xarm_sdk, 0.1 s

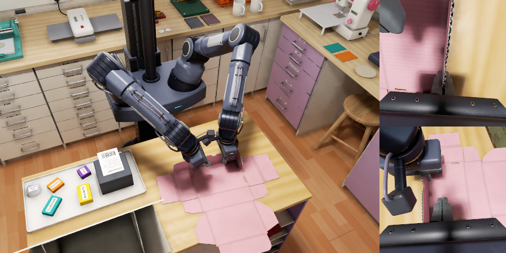R 582 12 91, 7 50 -86, 99 -13 0, 0. L 545 110 18, 1 0 -100, -99 14 -1, 3. Base. Camera 1211 -355 1051, -62 29 -73, 40 92 2
right.set_servo_cartesian([582.0, 12.0, 90.9, 179.7, -30.4, 82.6])
right.set_gripper_position(0)
left.set_servo_cartesian([545.2, 110.0, 18.0, -179.2, 0.0, -98.2])
left.set_gripper_position(19)
base.move(0.0, 0.0, 0.0)

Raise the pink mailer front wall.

right.set_servo_cartesian([535.3, -0.3, 93.7, 180.2, -26.1, 84.4])
right.set_gripper_position(39)
left.set_servo_cartesian([502.5, 118.7, 15.3, -179.5, -0.4, -95.7])
left.set_gripper_position(3)
